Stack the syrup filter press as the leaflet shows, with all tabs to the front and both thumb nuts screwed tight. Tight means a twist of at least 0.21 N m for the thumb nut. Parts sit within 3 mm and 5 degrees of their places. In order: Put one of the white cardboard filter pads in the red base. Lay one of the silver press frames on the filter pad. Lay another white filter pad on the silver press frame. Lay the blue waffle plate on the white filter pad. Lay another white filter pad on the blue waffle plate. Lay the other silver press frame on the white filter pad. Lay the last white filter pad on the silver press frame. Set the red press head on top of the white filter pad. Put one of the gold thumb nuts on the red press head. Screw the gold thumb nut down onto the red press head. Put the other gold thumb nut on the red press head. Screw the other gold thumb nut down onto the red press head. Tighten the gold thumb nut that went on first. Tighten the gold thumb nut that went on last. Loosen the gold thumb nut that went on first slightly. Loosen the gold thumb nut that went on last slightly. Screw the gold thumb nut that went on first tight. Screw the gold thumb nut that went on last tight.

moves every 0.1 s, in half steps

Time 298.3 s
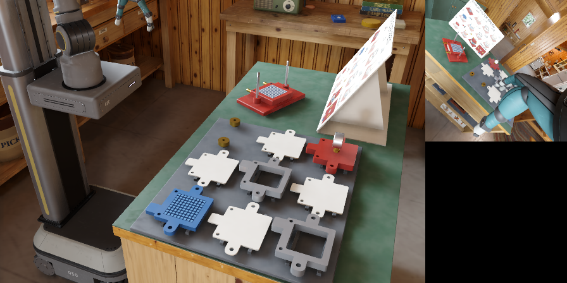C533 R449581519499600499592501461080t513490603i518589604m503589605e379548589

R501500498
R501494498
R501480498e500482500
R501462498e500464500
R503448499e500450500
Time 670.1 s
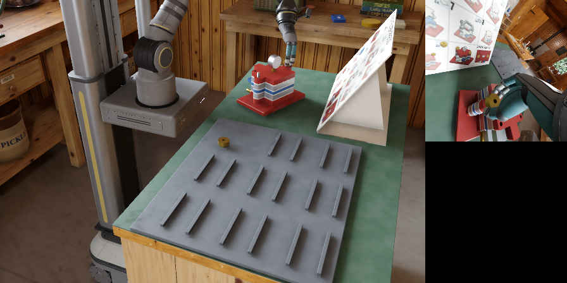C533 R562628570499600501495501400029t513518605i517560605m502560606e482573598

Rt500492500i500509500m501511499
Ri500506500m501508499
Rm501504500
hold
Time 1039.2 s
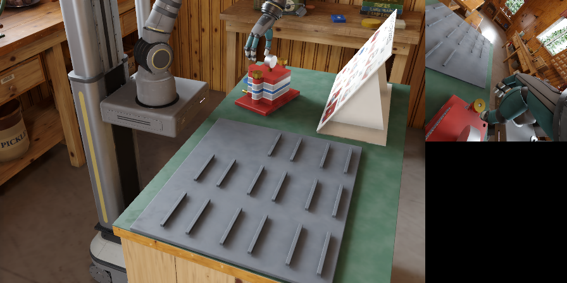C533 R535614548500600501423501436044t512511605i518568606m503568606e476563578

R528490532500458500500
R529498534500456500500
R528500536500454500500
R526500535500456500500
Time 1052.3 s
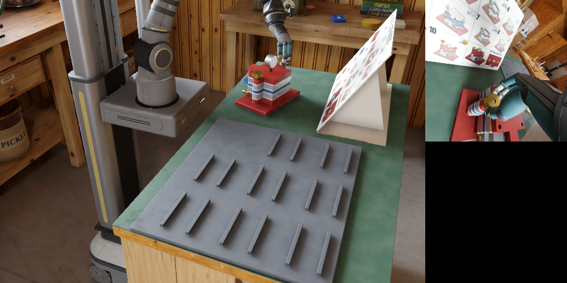C533 R557629572498600500526501403023t512521604i519557606m503556606e473562581

hold
R502496501
R502500501
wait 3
R500498500500490500500
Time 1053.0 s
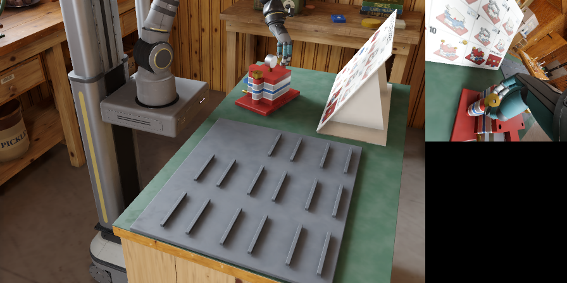C533 R557629572498600500526501403023t512521604i519557606m503556606e473562581

R500498500500480500500
R500498500500464500500
R500498500502452501500
R500498500502452501500
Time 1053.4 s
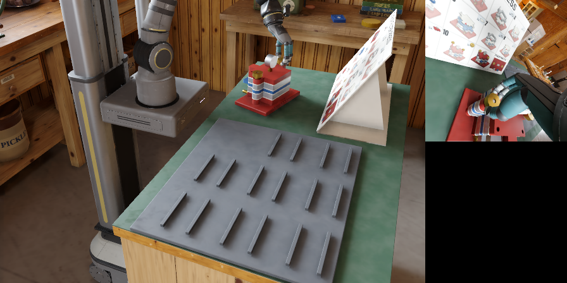C533 R557629573498600500542501409023t512521604i519557606m503556606e470561579

R502498501501462498500
R502498501501476498500
hold
hold
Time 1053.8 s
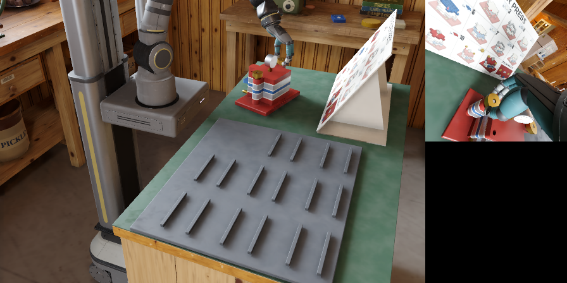C533 R557629573499600500557501418023t512521604i519557606m503556606e466559575

hold
hold
hold
hold
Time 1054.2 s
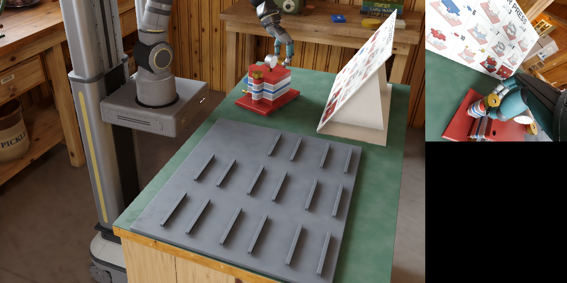C533 R557629573499600500558501418023t512521604i519557606m503556606e466559575

R502498501500492500500
R502498501500482500500
R500498500500468500500
R499498502502456501500
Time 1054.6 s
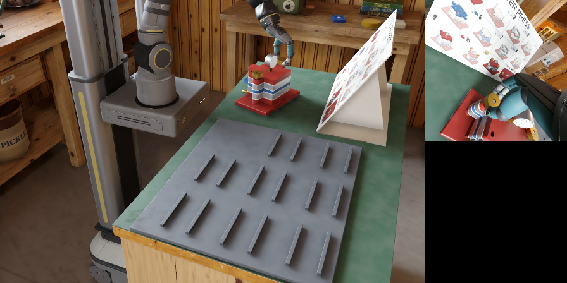C533 R557629573499600499567501426023t512521604i519557606m503556606e465559574

R499498502502450501500
R499498502500448500500
R499498502500448500500
R499498502500446500500
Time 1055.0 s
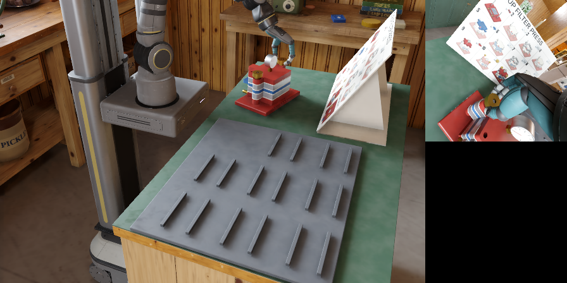C533 R557629573498600499586501449023t512521604i519557606m503556606e460558570

R499498502502446501500
R499498502500448500500
R497498501500456500500
R497498501501466498500
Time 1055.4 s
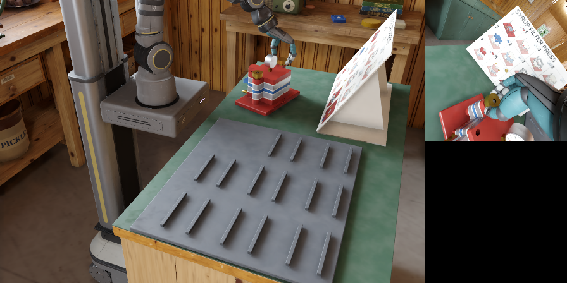C533 R557629573499600498597501476023t512521604i519557606m503556606e457558567

R497498501503478499500
hold
hold
hold
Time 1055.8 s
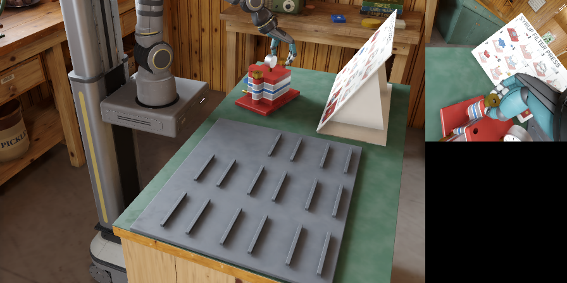C533 R557629573499600499599500483023t512521604i519557606m503556606e456558566

hold
Ri498485495m502492497
hold
hold
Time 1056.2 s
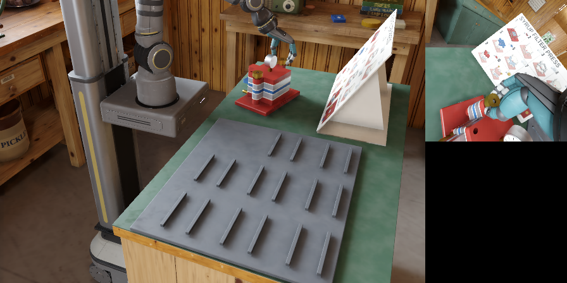C533 R557629573499600499599500483023t512521604i517557606m504556606e456558566

R499498502499492502500
R500498500499482502500
R498500499499466502500
R498500499500452500500
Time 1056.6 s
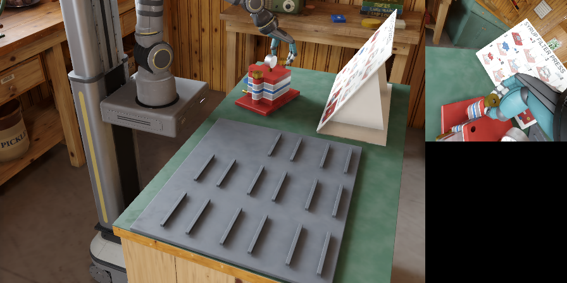C533 R557629573499600498600501495023t512521604i517557606m504556606e456558566

R498500499502444501500
R500498500502442501500
R498498499502442501500
R498500499500440500500
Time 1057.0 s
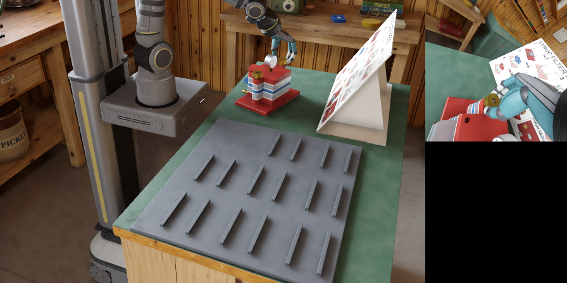C533 R557629573499600498596501529023t512520604i517557606m504556606e458558566

R496500498500440500500
R498500499500440500500
R498500499502440501500e545508537
R498500499502440501500
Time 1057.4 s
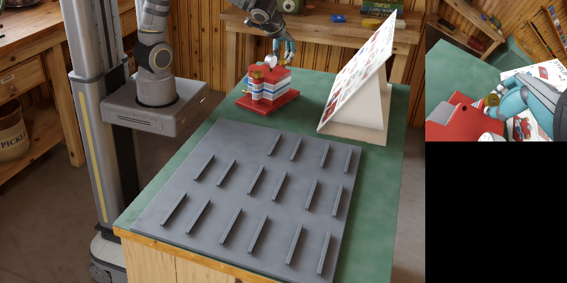C533 R556629573500600498580501560023t512520604i517556606m504556606e464558570

R499498497500440500500
R499500497500442500500
R499498497500442500500e557522525
R499500497502442501500
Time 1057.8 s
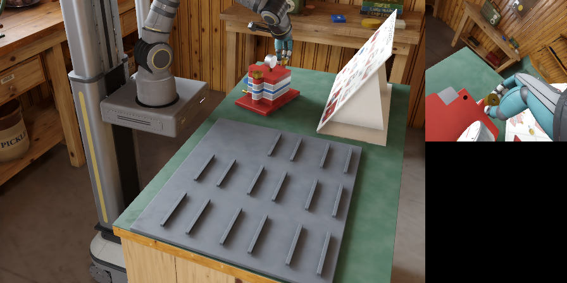C533 R556629573500600498558501581020t513522604i517555605m504554605e473561575

R499500497502442501500
R499500497502442501500
R499500497500442500500
R499500497500442500500
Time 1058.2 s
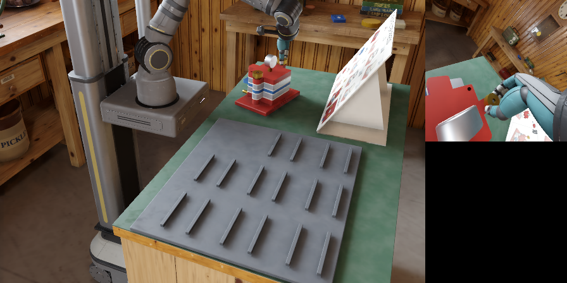C533 R556629573501600499527501596017t513523604i517554605m504552605e483566577

R499498497500450500500
R499498497500460500500
R499498497500476500500
hold
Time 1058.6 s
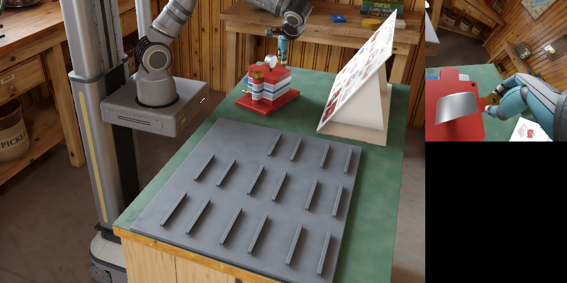C533 R556629573501600499500501600017t512524604i517554605m504552605e489569576

hold
hold
hold
hold
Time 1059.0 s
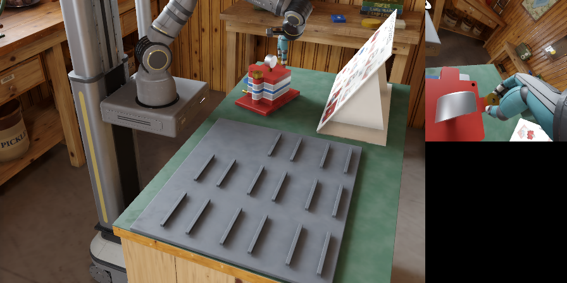C533 R556629573501600499500501600016t512524604i517554605m504552605e489569576

Rt503516495m499495498
hold
Rt502511497i500492498m500497499
R499500497t500502500i500498500m501499500
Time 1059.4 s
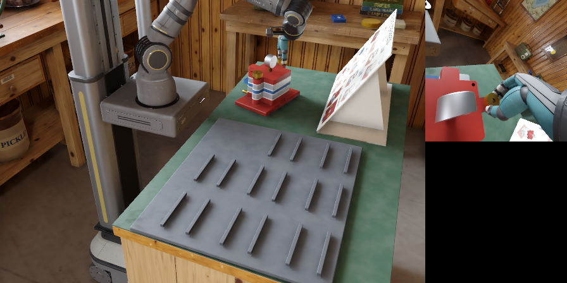C533 R556629573501600499500501600016t511524604i517554605m503552604e489569576

Rt500499500i500501500m501501500
Rt500498500i500501500m501502500
Rt501498500i500502500m500504500
Rt501497500i500503500m500504500
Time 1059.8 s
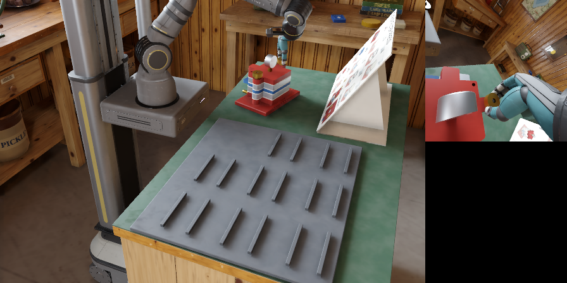C533 R556629573501600499500501600022t511521604i517556605m504555605e489569576

Rt501493500i500507500m500509500
Rt501490500i500511500m500512500
Ri501509500
hold
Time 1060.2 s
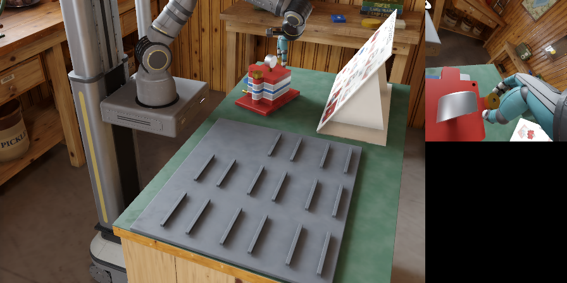C533 R556629573501600499500501600041t512513604i517566605m504567605e489569576

Rm499502501
Rt500499501
Rm499500500
hold
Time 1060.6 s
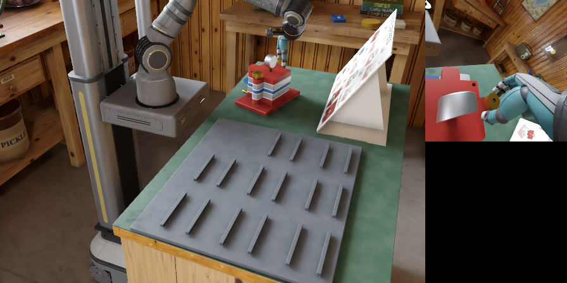C533 R556629573501600499500501600044t512511605i518567605m503568605e489569576

hold
hold
hold
hold
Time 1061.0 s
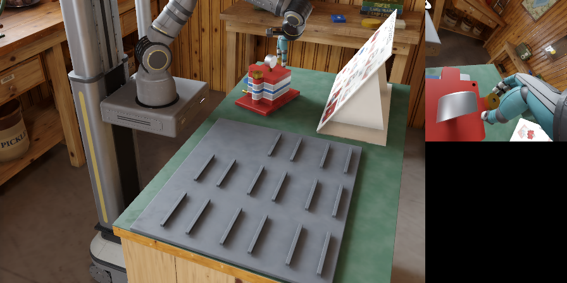C533 R556629573501600499500501600044t512511605i518567605m503567605e489569576

hold
hold
hold
hold
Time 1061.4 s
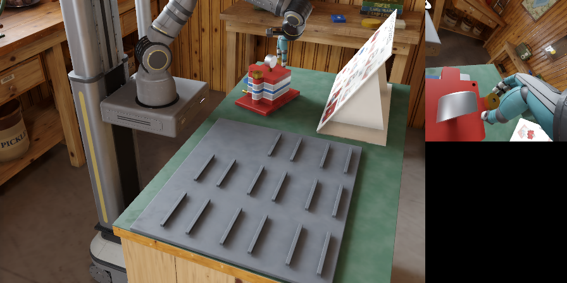C533 R556629573501600499500501600044t512511605i518567605m503567605e489569576

hold
hold
hold
hold
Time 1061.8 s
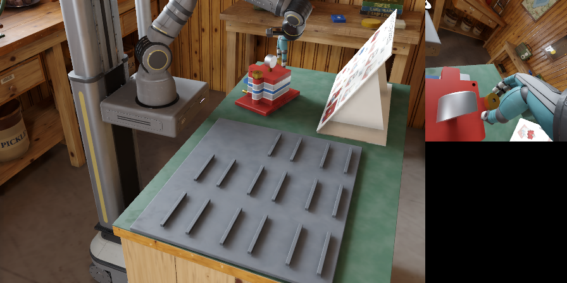C533 R556629573501600499500501600044t512511605i518567605m503567605e489569576

hold
hold
hold
hold
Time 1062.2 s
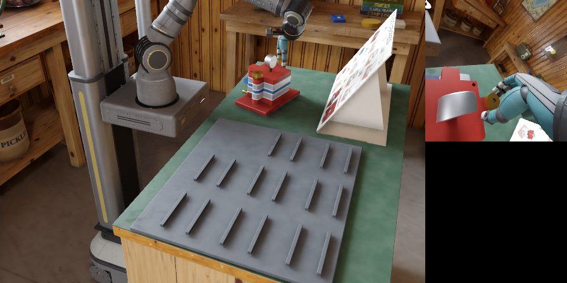C533 R556629573501600499500501600044t512511605i518567605m503567605e489569576

hold
hold
hold
hold
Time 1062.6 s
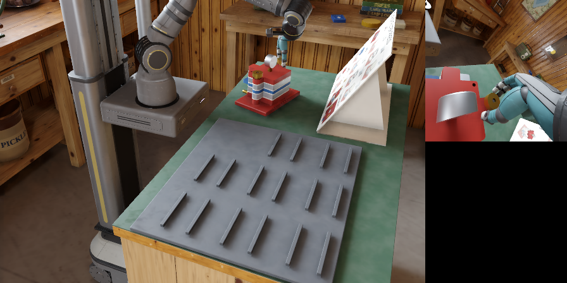C533 R556629573501600499500501600044t512511605i518567605m503567605e489569576

hold
hold
hold
hold
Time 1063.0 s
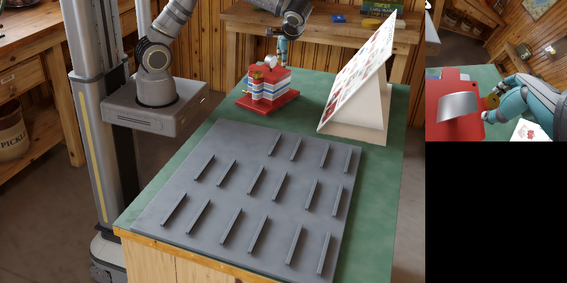C533 R556629573501600499500501600044t512511605i518567605m503567605e489569576

hold
hold
hold
hold
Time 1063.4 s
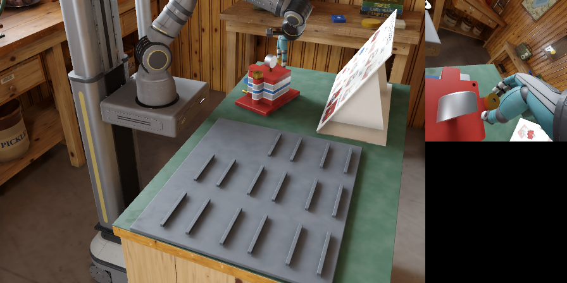C533 R556629573501600499500501600044t512511605i518567605m503567605e489569576

hold
hold
hold
hold
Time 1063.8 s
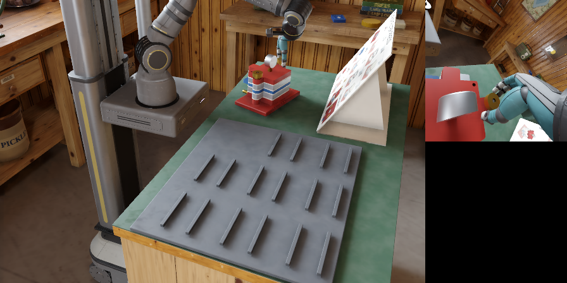C533 R556629573501600499500501600044t512511605i518567605m503567605e489569576

hold
hold
hold
hold
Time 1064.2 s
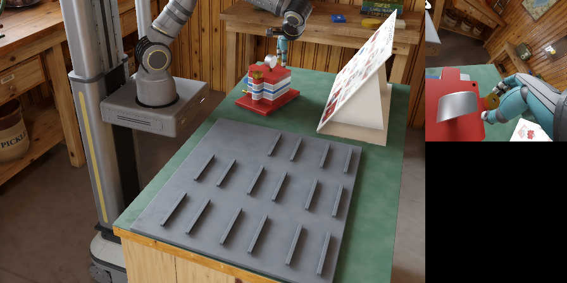C533 R556629573501600499500501600044t512511605i518567605m503567605e489569576

hold
hold
hold
hold
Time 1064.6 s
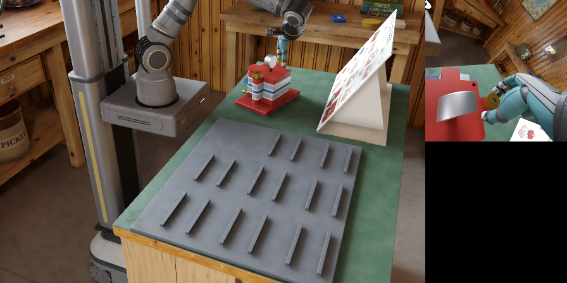C533 R556629573501600499500501600044t512511605i518567605m503567605e489569576

hold
hold
hold
hold
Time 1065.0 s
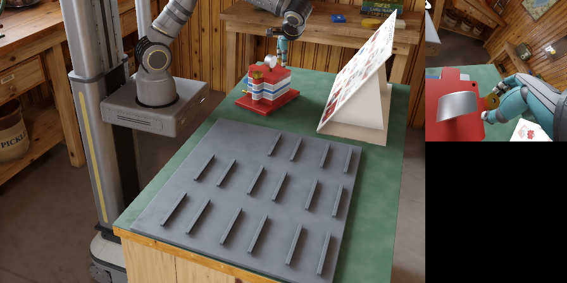C533 R556629573501600499500501600044t512511605i518567605m503567605e489569576

hold
R497500497500494500500
R495500496500486500500
R497498497500476500500e517514505
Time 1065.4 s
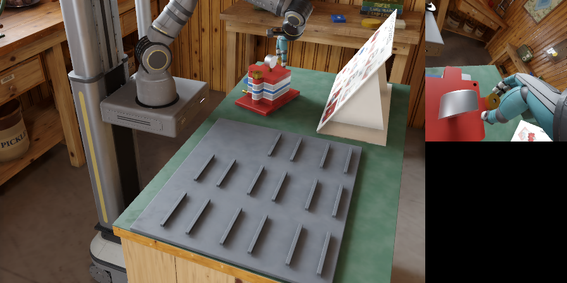C533 R555629573501600499495501600044t512511605i518567605m503567605e489570576

R498498499500468500500
R500498500500462500500
R501500498500460500500
R502498496500460500500
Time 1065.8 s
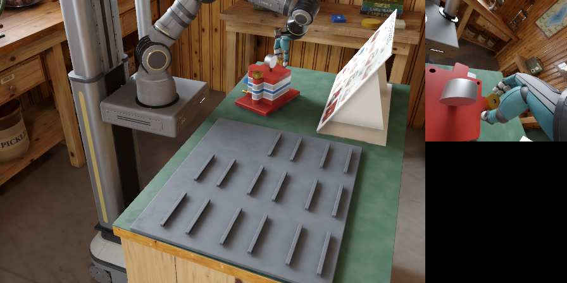C533 R555629573502600499473501596044t512511605i518567605m503567605e494573576

R501498498500462500500
R498498499500468500500
R498500499502476501500
R498500499502486501500
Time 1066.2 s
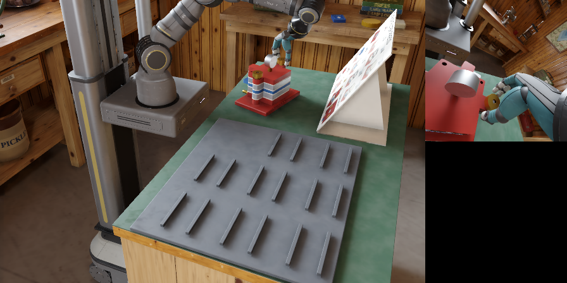C533 R555629573502600499458501591044t512511605i518567605m503567605e497576576

R500500500500492500500
hold
hold
R499498497
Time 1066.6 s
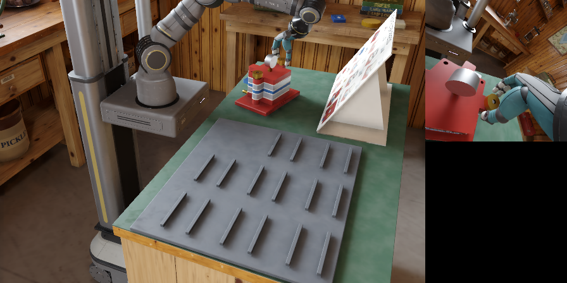C533 R555629573502600499454501589044t512511605i518567605m503567605e497576576

hold
hold
hold
R499498497
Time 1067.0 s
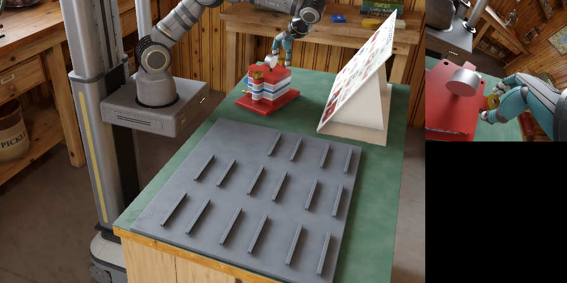C533 R555629573502600499454501589044t512511605i518567605m503567605e497576576

hold
hold
hold
R499500497t500505500i500494500m500495500
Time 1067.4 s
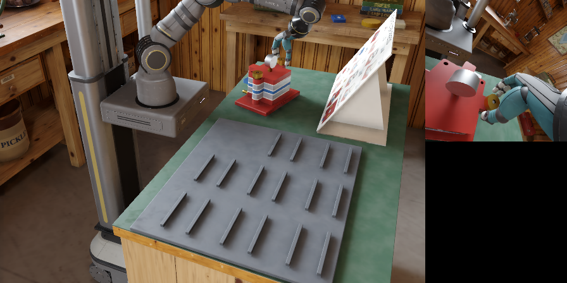C533 R555629573502600499454501589044t512511605i518567605m503567605e497576576

Rt500511500i500489500m500489500
Rt500512500i500488500m500488500
Ri500494500
Rt501506498i500497499m500500499
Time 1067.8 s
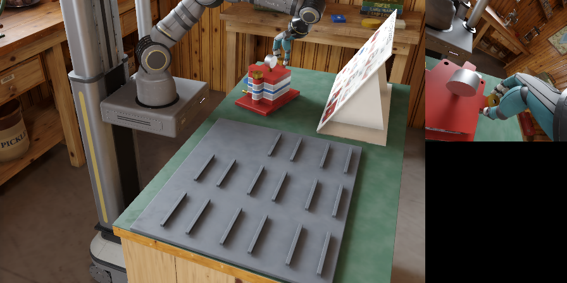C533 R555629572502600499454501589025t512520605i518557606m503557606e497576576

Rt502515495i499492497m500498498
Rt502522492i499487495m501495497
Rt501517495i499490497m500496499
R500498500500512500500t500516495i500490497m500496499
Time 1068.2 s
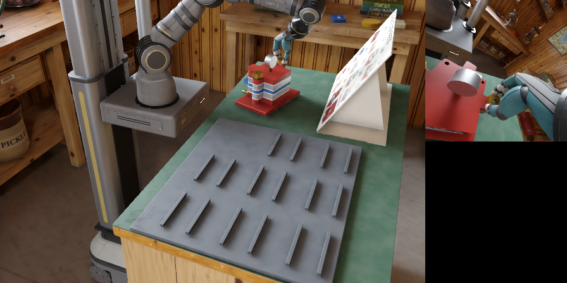C533 R555629572502600499454501589017t514525603i517554604m504556604e497576576

R500498500500530500500i500489497m500496499
R501496503500548500500t500519493i500486496m500493498
R501496503500558500500t501519493
R501496503500560500500i499486495m500492498e461470509
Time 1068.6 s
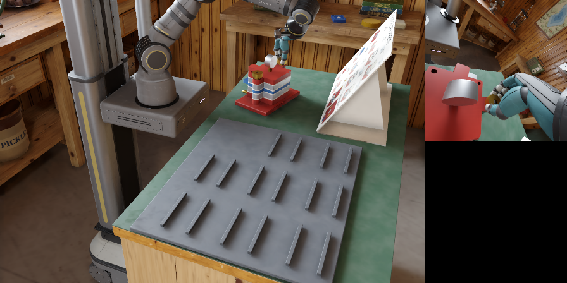C533 R555629572501600499480502598015t513526603i518552605m503555604e493573576

R502496501503562499500t501520493
R502498501501562498500
R502498501501562498500t502521492
R502496501500562500500
